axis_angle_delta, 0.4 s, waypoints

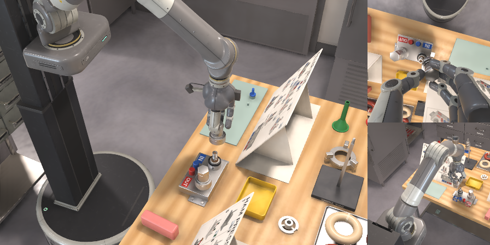R 662 -94 197, 0 -2 -100, -9 100 -2, 32, tips 0 -21 175, 30 10 175, 0 34 180, -30 12 175. Camera 958 -1055 1206, -28 65 -70, 93 36 -4

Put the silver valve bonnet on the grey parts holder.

position: -0.4 3.9 -1.7; rotation: -0.02 -0.03 -1.00 42.7; gripper: 1.7; thumb: 0.0 0.9 -0.3; index: 0.0 0.2 0.0; middle: 0.0 -2.3 -0.7; ring: 0.0 0.2 0.0
